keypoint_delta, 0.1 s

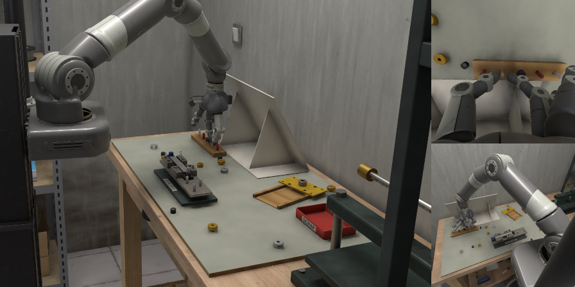R 8 642 1985, -2 100 4, -38 -5 93, 14, tips 0 -20 175, 30 123 158, 0 18 178, -30 120 161. Base. Camera 707, 1 32 95, 100 -3 0

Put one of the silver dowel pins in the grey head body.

R500504500502501496498500505t500499500i500502499m500501500r500505496
